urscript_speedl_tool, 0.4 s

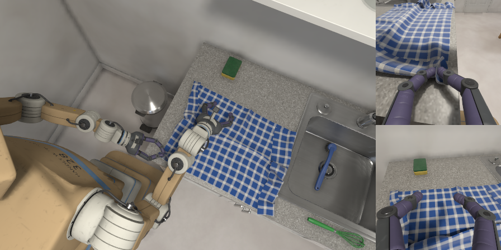R 140 887 331, 50 55 67, 80 0 -60, 55, tips 0 -36 146, 0 35 147. L -99 1016 187, 83 50 -27, -30 0 -95, 0, tips 0 5 146, 0 -11 148. Camera 1956, 1 96 29, 100 -1 0

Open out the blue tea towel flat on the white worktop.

speedl(in_tool([0.048, -0.169, 0.057, 0.32, 0.03, -0.21]), a=5) # right
rq_move(147) # right
set_thumb([0.000, 0.000, 0.000]) # right
set_index([0.000, 0.003, 0.000]) # right
speedl(in_tool([0.000, 0.000, 0.000, 0.00, 0.00, 0.00]), a=5) # left
rq_move(255) # left
set_thumb([0.000, 0.000, 0.000]) # left
set_index([0.000, 0.000, 0.000]) # left
